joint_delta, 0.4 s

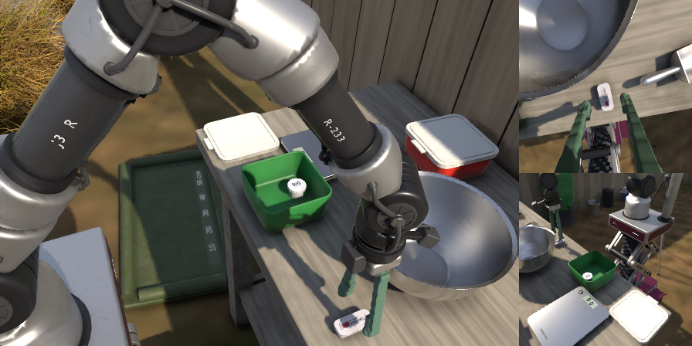R joints 6 34 -12 110 12 36 -26, 511 -128 66, 0 0 -100, 0 -100 0, 58. Torso joints 230. Camera 217 -412 710, 29 67 -68, 92 -39 0

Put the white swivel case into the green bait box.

R510537514504510459492492
